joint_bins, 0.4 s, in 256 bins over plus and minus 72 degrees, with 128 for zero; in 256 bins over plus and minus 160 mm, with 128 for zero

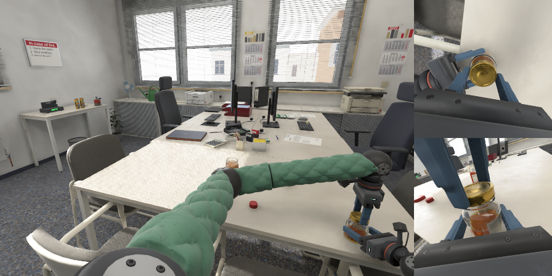R joints 53 -4 -61 66 -91 26 -47, 870 424 43, 26 95 -18, 97 -26 0, 67. L joints 68 51 -60 87 74 -101 -13, 869 422 104, 0 0 -100, 70 72 0, 58. Torso joints 530. Camera 104 91 612, 40 86 -32, 91 -42 -1

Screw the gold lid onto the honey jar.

128 128 128 128 128 128 128 133 130 129 125 128 129 129 72 111 128
